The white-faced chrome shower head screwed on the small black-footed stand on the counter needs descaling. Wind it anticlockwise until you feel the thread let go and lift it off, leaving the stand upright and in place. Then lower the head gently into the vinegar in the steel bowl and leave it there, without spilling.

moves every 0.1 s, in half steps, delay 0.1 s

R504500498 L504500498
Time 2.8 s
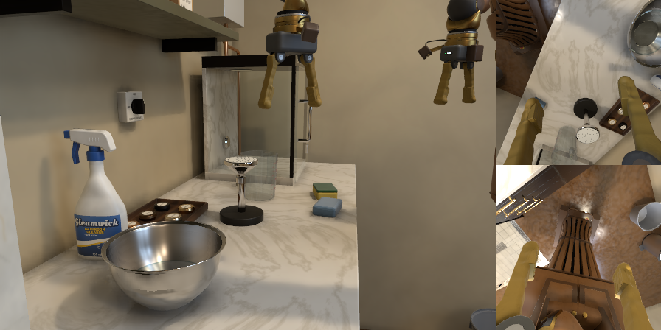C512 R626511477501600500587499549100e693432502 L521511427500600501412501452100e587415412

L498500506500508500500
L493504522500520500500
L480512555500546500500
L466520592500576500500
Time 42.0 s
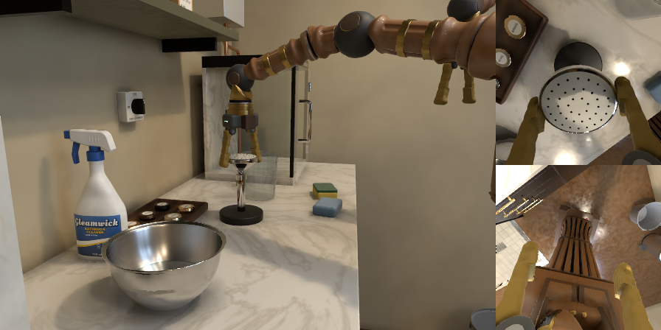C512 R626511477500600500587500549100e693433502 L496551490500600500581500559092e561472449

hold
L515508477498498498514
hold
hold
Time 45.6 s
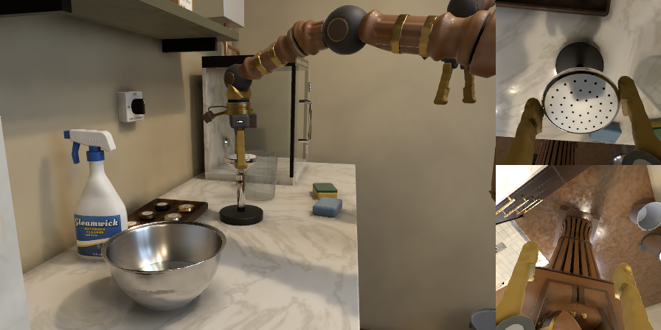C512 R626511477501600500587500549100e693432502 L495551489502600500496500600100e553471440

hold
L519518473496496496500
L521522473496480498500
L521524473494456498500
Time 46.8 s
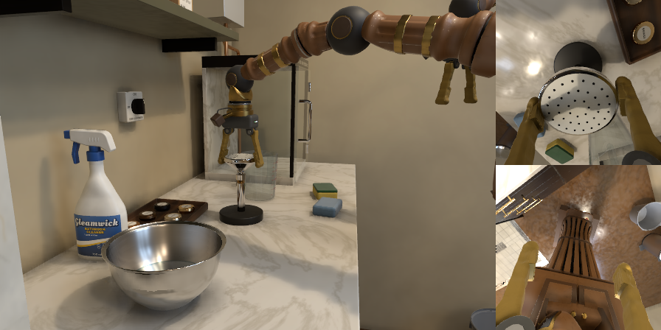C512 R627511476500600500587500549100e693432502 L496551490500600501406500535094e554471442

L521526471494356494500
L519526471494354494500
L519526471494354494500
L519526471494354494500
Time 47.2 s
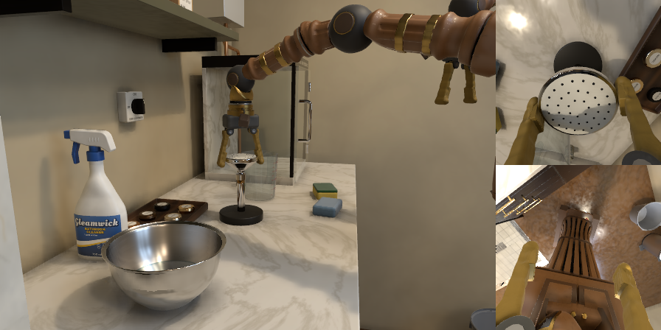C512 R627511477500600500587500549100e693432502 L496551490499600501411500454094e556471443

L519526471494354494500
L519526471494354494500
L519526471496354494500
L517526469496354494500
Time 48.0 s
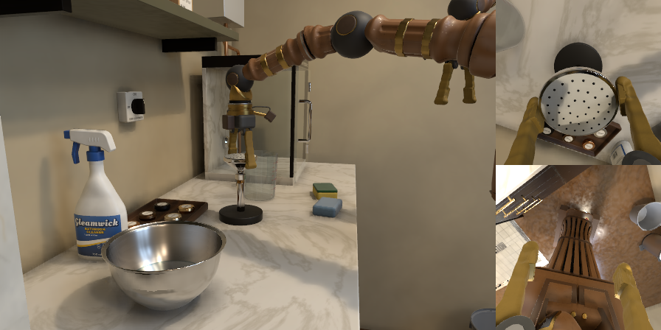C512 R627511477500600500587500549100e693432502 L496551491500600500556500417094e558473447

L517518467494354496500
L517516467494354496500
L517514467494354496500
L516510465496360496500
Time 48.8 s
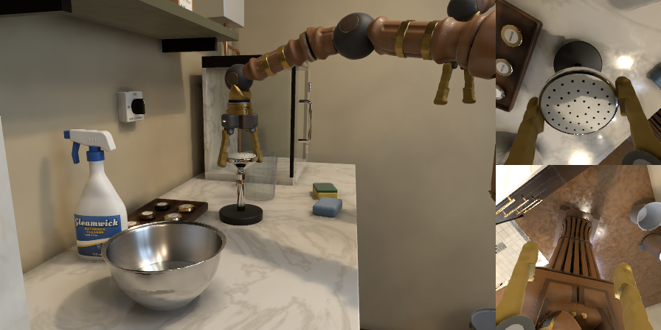C512 R626511477500600500587500549100e693432502 L495551490501600500585499552094e560473449

hold
hold
hold
L517502477
L517494477
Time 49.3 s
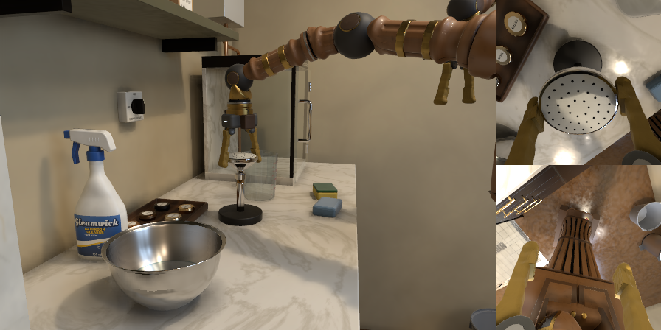C512 R626511477501600500587500549100e693432502 L495551489501600499580500560094e561473449

L517480477
L519466477
L519456479
L519460477
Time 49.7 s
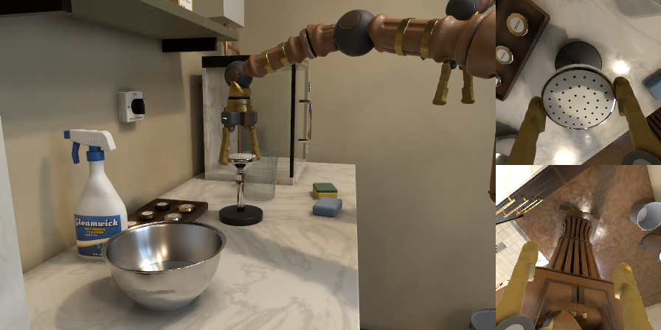C512 R626511477501600500587499549100e693432502 L495548489501600499580500560088e561471449

L517470477
hold
L521476475
L521480477
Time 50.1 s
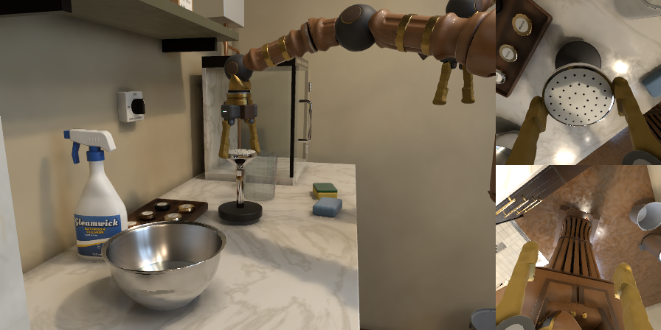C512 R626511477501600500587499549100e693432502 L495544489501600499580500560088e562469449

hold
hold
hold
L519500479
L519504479
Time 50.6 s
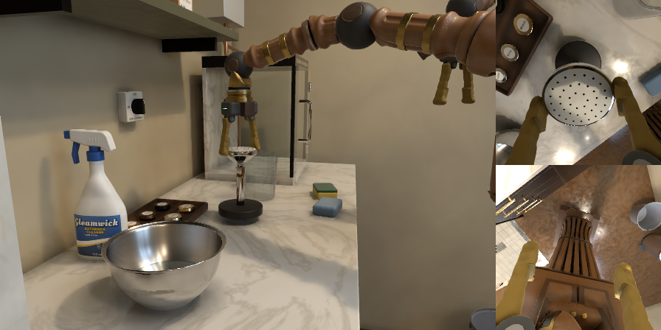C512 R626511477501600500587499549100e693432502 L495543489501600499580500560087e562468449

L519508477
L519510475
L519508475
L521506475
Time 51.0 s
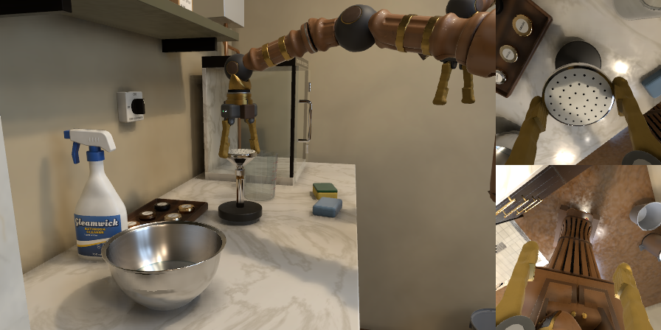C512 R626511477501600500587499549100e693432502 L495545489501600499580500560087e561469449

L521504477
L521504477
L521502477
L519502477
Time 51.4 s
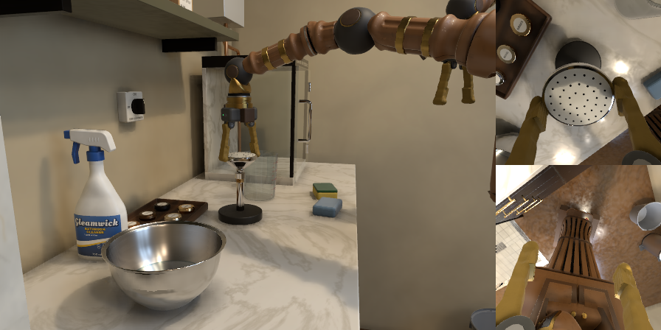C512 R626511477501600500587499549100e693432502 L495547489501600499580500560087e561470449

L519502477
L521502477
L521504477
hold
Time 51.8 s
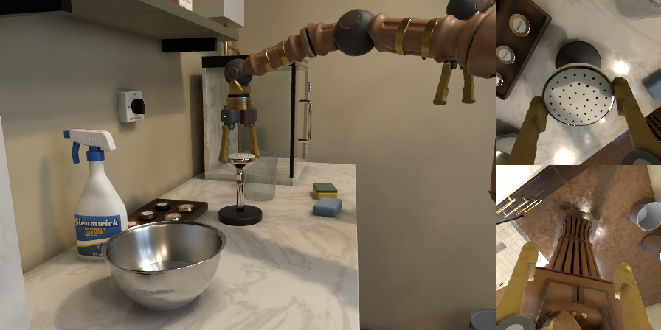C512 R626511477501600500587500549100e693432502 L495547489501600499580500560087e561471449

R506500498 L519494477500498498500
hold
R506498496
L519494477
hold
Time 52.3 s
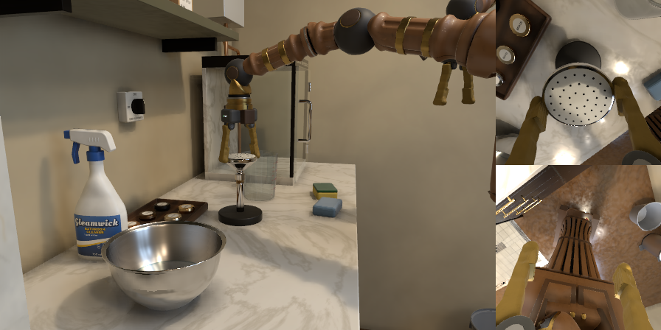C512 R626511477501600500587500549100e693432502 L495547489501600499580500560087e561470449

hold
L519498477498496496500
L521514475498496496514
hold
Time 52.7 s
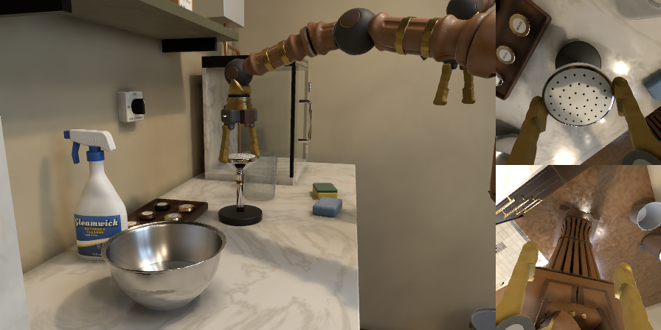C512 R626511477501600500587500549100e693432502 L495547489501600499580500560087e561470449

L521514473
hold
L515516477498500496500
L517512477498512496500
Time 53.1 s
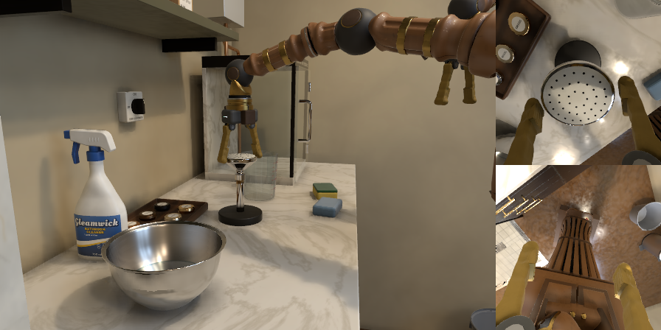C512 R626511477501600500587500549100e693432502 L495548489501600499580500560100e561471449

L519510477498532496500
L519510477498566496500
L517512479500596496500
L517514479500618496500
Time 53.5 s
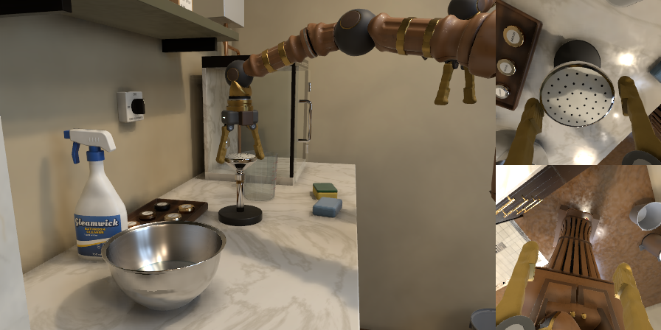C512 R626511477500600500587500549100e693432502 L495548489501600499593500538100e560471448

L519516479500624496500
L519516479500618496500
L519516477500604496500
L517514477498578496500
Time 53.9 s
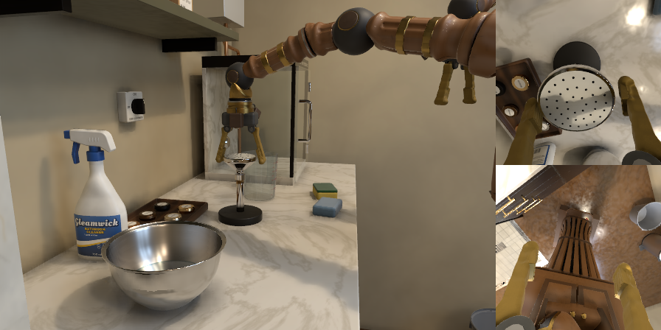C512 R626511477500600500587500549100e693432502 L495550489500600499594499467100e559471447

L519512477498552496500
L519512479498528496500
hold
hold
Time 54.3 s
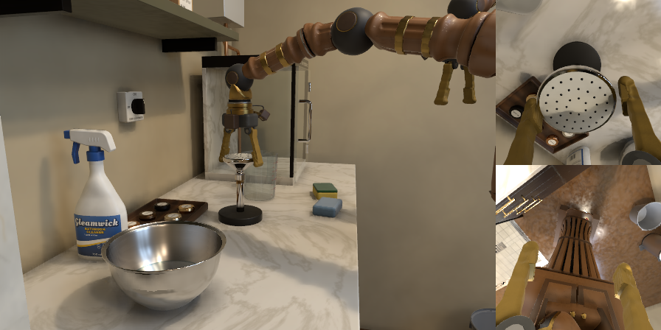C512 R626511477500600500587500549100e693432502 L495550489500600499579499439100e558471446

L519508477
hold
hold
L519508477498498498500
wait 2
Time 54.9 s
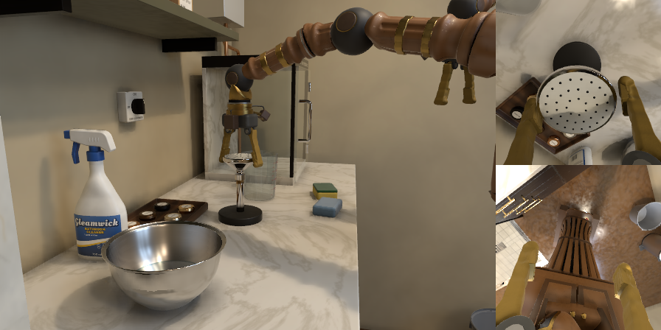C512 R626511477501600500587500549100e693432502 L495551489500600499579499438100e558471446

hold
L519508479
L519508481498498496480
hold
hold
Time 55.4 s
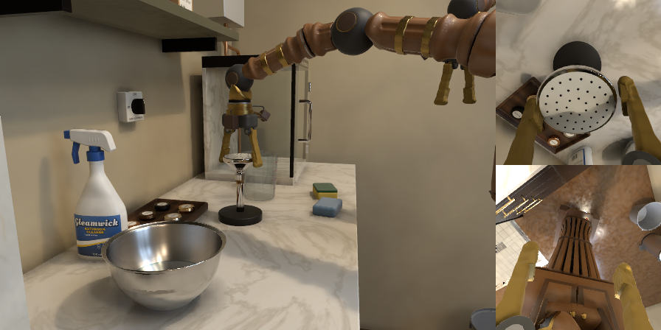C512 R626511477501600500587500549100e693432502 L495551489500600499579500438096e558471446

hold
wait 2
L521510479498496496500
L521510479498486496500
L521508479498470496500
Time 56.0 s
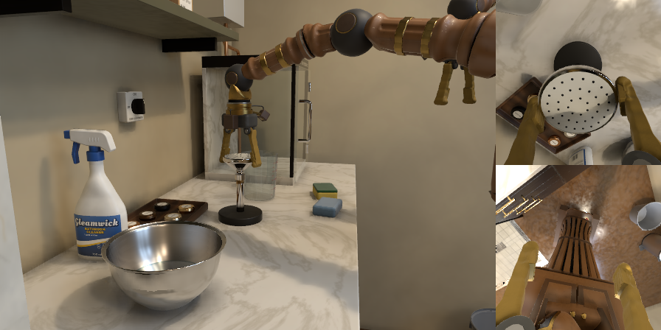C512 R626511477501600500587500549100e693432502 L495551489500600499579499438094e558472446

L521508479498440498500
L521508479496412498500
L521508479496394498500
L521506477496388498500
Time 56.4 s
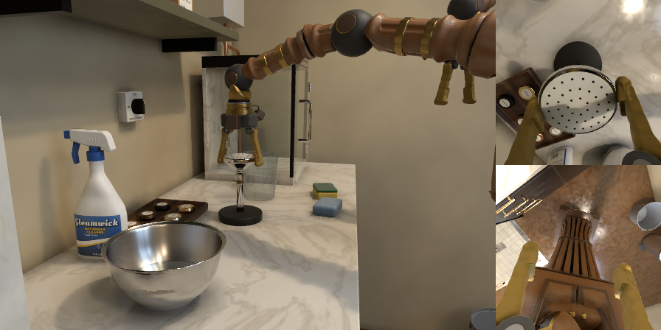C512 R626511477501600500587500549100e693432502 L495550489500600499593499464094e559472447

L519502477498388498500
L519500477498392496500
L519498477498412496500
L519502477498436496500
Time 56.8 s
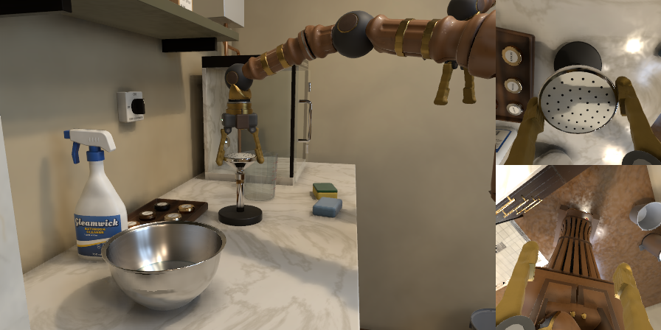C512 R626511477501600500587500549100e693432502 L495550489501600499596500527094e559472448

L517504477498464498500
hold
hold
hold
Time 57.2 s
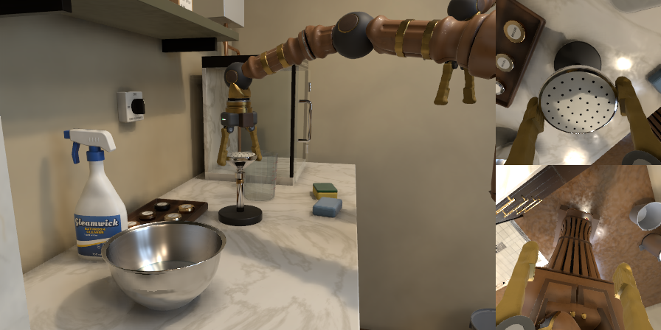C512 R626511477501600500587500549100e693432502 L495549489501600499585499553094e559473448

hold
L519500477
L519492477
L519480477
